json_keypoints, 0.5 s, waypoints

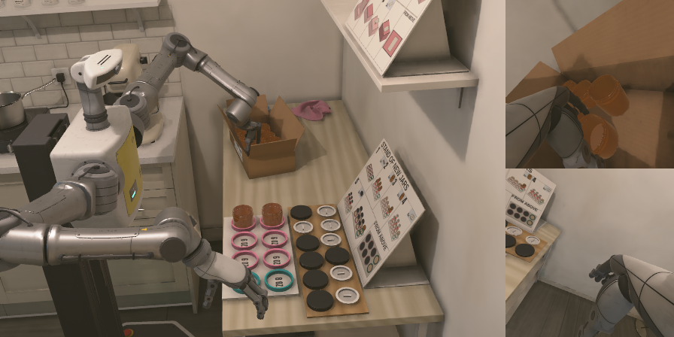R 447 -515 252, 0 0 -100, 99 -17 0, 104, tips 9 -10 133, 25 112 135, 6 113 135, -11 113 131. L 472 563 60, -5 0 -100, -39 -92 2, 53, tips 11 -3 134, 16 -99 136, 7 -47 80, -11 -43 71. Base. Camera 539 -1391 1101, -3 86 -50, 100 1 -5
{"right": {"points": [446.7, -515.0, 372.3, 385.7, -504.3, 252.3, 507.6, -525.6, 252.2], "thumb": [8.8, -10.0, 133.1], "index": [24.9, 112.3, 134.9], "middle": [6.5, 112.7, 135.3], "ring": [-11.3, 113.2, 131.3]}, "left": {"points": [478.3, 563.0, 179.5, 457.6, 529.0, 60.5, 486.0, 596.6, 58.9], "thumb": [10.8, -3.1, 134.0], "index": [16.0, -98.6, 135.7], "middle": [7.0, -46.6, 80.1], "ring": [-10.7, -43.4, 71.0]}, "base": [0.0, 0.0, 0.000]}

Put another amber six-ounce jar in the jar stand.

{"right": {"points": [446.7, -515.6, 372.4, 385.5, -504.0, 252.6, 507.4, -525.3, 252.2], "thumb": [8.8, -9.9, 133.1], "index": [24.9, 112.2, 134.9], "middle": [6.5, 112.7, 135.4], "ring": [-11.4, 113.0, 131.4]}, "left": {"points": [478.0, 563.1, 175.3, 459.4, 533.6, 56.1, 484.1, 592.3, 54.8], "thumb": [11.8, -11.2, 134.0], "index": [16.0, -91.6, 135.7], "middle": [7.0, -46.6, 80.2], "ring": [-10.7, -44.2, 70.5]}, "base": [0.0, 0.1, 0.000]}
